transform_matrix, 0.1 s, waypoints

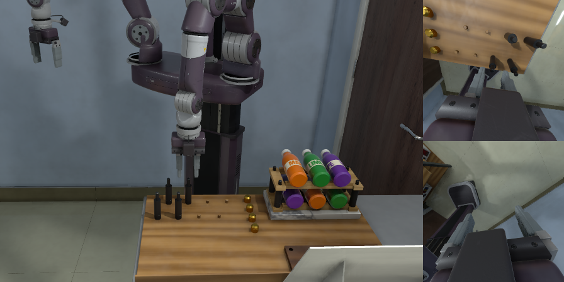R 213 -513 316, 0 0 -100, 0 -100 0, 94. L 349 164 121, 0 0 -100, 52 -86 0, 38. Base. Camera 1273 692 752, -80 -40 -44, -46 89 4
right matrix: 1.000 0.000 -0.001 0.213 0.000 -1.000 0.002 -0.513 -0.001 -0.002 -1.000 0.316; gripper: 0.094
left matrix: 0.857 0.515 -0.003 0.349 0.515 -0.857 -0.001 0.164 -0.003 -0.001 -1.000 0.121; gripper: 0.038
base: 0.000 0.000 0.000

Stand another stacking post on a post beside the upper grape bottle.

right matrix: 1.000 0.000 -0.001 0.214 0.000 -1.000 0.001 -0.514 -0.001 -0.001 -1.000 0.316
left matrix: 0.858 0.513 -0.004 0.348 0.513 -0.858 -0.003 0.164 -0.004 0.000 -1.000 0.095
base: 0.000 0.000 -0.001
